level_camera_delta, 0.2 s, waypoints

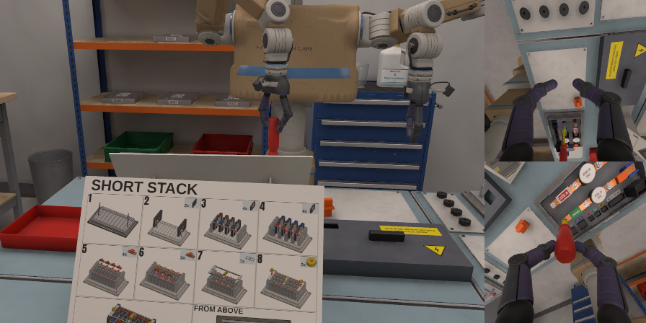R 93 307 1226, 0 100 0, -70 0 71, 23, tips 0 -20 145, 0 19 145. L 460 312 1153, 0 100 0, -13 0 -99, 24, tips 0 20 146, 0 -20 146. Base. Camera 537, 0 32 95, 100 -1 0

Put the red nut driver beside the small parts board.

R500495500500500500485t500529486i500459475 L500500500500500500501t500500500i500500500 B500500500
